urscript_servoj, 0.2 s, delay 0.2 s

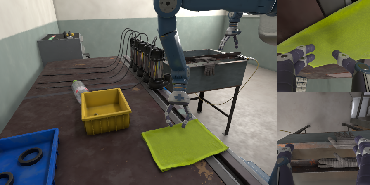R joints 117 0 66 0 -50 -90, 659 -225 245, 0 0 -100, 0 100 0, 126, tips 0 -75 146, 12 74 147, -12 74 147. L joints 106 72 116 -116 -53 113, 127 486 49, -48 26 -84, -49 -87 1, 37, tips 0 27 145, 12 -27 147, -12 -26 147. Torso joints 827. Camera -442 830 511, 87 -26 -42, -29 -96 -2
servoj([2.0421, 0.0003, 1.1540, 0.0000, -0.8708, -1.5710]) # right
rq_move(0) # right
set_thumb([0.000, -0.075, 0.146]) # right
set_index([0.012, 0.074, 0.147]) # right
set_middle([-0.012, 0.074, 0.147]) # right
servoj([1.8442, 1.2628, 2.0282, -2.0194, -0.9260, 1.9746]) # left
rq_move(181) # left
set_thumb([0.000, 0.027, 0.145]) # left
set_index([0.012, -0.027, 0.147]) # left
set_middle([-0.012, -0.026, 0.147]) # left
set_torso([0.827])

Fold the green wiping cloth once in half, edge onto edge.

servoj([2.0428, -0.0002, 1.1562, -0.0001, -0.8705, -1.5705]) # right
servoj([1.8610, 1.2611, 2.0080, -2.0274, -0.9406, 1.9939]) # left
set_index([0.012, -0.026, 0.147]) # left
set_middle([-0.012, -0.027, 0.146]) # left
